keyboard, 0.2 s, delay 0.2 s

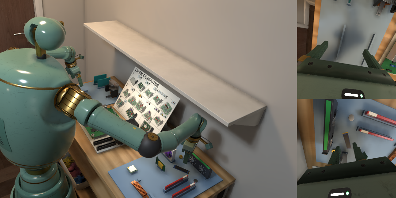R 283 872 898, -1 100 0, -44 0 -90, 38. L -373 841 1487, 20 97 16, 63 0 -78, 110. Base. Camera 964, 6 53 85, 99 -11 0

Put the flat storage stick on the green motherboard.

R> f2
